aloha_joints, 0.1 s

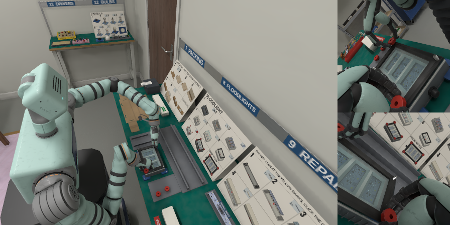R joints 23 2 -37 129 47 -160 117, 381 -70 59, -1 0 -100, 96 -28 -1, 21, tips 13 22 104, 18 56 106, 3 56 106. L joints 77 52 -77 94 128 -62 -38, 475 80 59, 0 1 -100, 17 98 1, 18, tips 14 -25 104, 18 -55 105, 3 -56 105. Torso joints 225. Base. Camera 268 -572 920, 30 68 -67, 93 -38 4
[1.351, 0.906, -1.337, 1.633, 2.242, -1.078, -0.664, 0.22, 0.014, -0.025, 0.104, 0.018, -0.055, 0.105, 0.003, -0.056, 0.105, 0.399, 0.042, -0.653, 2.257, 0.820, -2.801, 2.037, 0.26, 0.013, 0.022, 0.104, 0.018, 0.056, 0.106, 0.003, 0.056, 0.106, 0.225, 0.000, 0.000, 0.000]

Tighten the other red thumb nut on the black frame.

[1.371, 0.765, -1.294, 1.404, 2.515, -1.503, -1.022, 0.04, 0.012, -0.030, 0.102, 0.017, -0.048, 0.103, 0.003, -0.050, 0.103, 0.506, 0.348, -0.694, 2.343, 0.975, -2.406, 1.708, 0.30, 0.013, 0.019, 0.104, 0.018, 0.057, 0.105, 0.004, 0.057, 0.106, 0.225, 0.000, 0.000, 0.000]
